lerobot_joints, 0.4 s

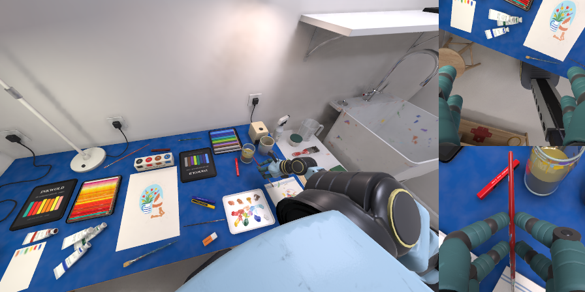R joints -53 32 32 115 65 -42 57, 324 -445 102, 61 11 -79, 19 -98 1, 3, tips 19 -10 131, 19 9 131, -19 10 131, -19 -10 131. L joints 119 57 -90 86 105 -116 123, 465 327 524, 0 0 -100, 0 -100 0, 112, tips 19 66 131, 19 -66 131, -19 -66 131, -19 66 131. Torso joints 774. Base. Head -34 49. Camera 116 -44 731, 54 -37 -75, -56 -83 0
{"right_j1.pos": -52.5, "right_j2.pos": 32.1, "right_j3.pos": 32.1, "right_j4.pos": 115.1, "right_j5.pos": 65.4, "right_j6.pos": -41.8, "right_j7.pos": 57.3, "right_grip.pos": 2, "right_thumb_x.pos": 18.6, "right_thumb_y.pos": -9.6, "right_thumb_z.pos": 131.0, "right_index_x.pos": 18.6, "right_index_y.pos": 9.3, "right_index_z.pos": 131.4, "right_middle_x.pos": -18.6, "right_middle_y.pos": 10.0, "right_middle_z.pos": 130.7, "right_ring_x.pos": -18.6, "right_ring_y.pos": -9.7, "right_ring_z.pos": 131.1, "left_j1.pos": 119.4, "left_j2.pos": 56.8, "left_j3.pos": -89.8, "left_j4.pos": 85.8, "left_j5.pos": 105.4, "left_j6.pos": -115.7, "left_j7.pos": 122.6, "left_grip.pos": 100, "left_thumb_x.pos": 18.6, "left_thumb_y.pos": 66.1, "left_thumb_z.pos": 131.1, "left_index_x.pos": 18.6, "left_index_y.pos": -66.1, "left_index_z.pos": 131.0, "left_middle_x.pos": -18.6, "left_middle_y.pos": -66.1, "left_middle_z.pos": 131.0, "left_ring_x.pos": -18.6, "left_ring_y.pos": 66.1, "left_ring_z.pos": 131.1, "t1.pos": 773.6, "forward.pos": 0.0, "left.pos": 0.0, "turn_left.pos": 0.0, "pan.pos": -34.3, "tilt.pos": 48.8}

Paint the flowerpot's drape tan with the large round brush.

{"right_j1.pos": -53.4, "right_j2.pos": 33.0, "right_j3.pos": 31.5, "right_j4.pos": 112.1, "right_j5.pos": 69.1, "right_j6.pos": -43.2, "right_j7.pos": 50.7, "right_grip.pos": 0, "right_thumb_x.pos": 18.6, "right_thumb_y.pos": -6.3, "right_thumb_z.pos": 129.5, "right_index_x.pos": 18.6, "right_index_y.pos": 4.4, "right_index_z.pos": 129.4, "right_middle_x.pos": -18.6, "right_middle_y.pos": 5.6, "right_middle_z.pos": 129.5, "right_ring_x.pos": -18.6, "right_ring_y.pos": -5.2, "right_ring_z.pos": 129.6, "left_j1.pos": 119.4, "left_j2.pos": 56.9, "left_j3.pos": -89.8, "left_j4.pos": 85.9, "left_j5.pos": 105.3, "left_j6.pos": -115.6, "left_j7.pos": 122.6, "left_grip.pos": 100, "left_thumb_x.pos": 18.6, "left_thumb_y.pos": 66.1, "left_thumb_z.pos": 131.1, "left_index_x.pos": 18.6, "left_index_y.pos": -66.1, "left_index_z.pos": 131.0, "left_middle_x.pos": -18.6, "left_middle_y.pos": -66.1, "left_middle_z.pos": 131.0, "left_ring_x.pos": -18.6, "left_ring_y.pos": 66.1, "left_ring_z.pos": 131.1, "t1.pos": 773.8, "forward.pos": 0.1, "left.pos": 0.1, "turn_left.pos": 0.0, "pan.pos": -34.3, "tilt.pos": 48.8}
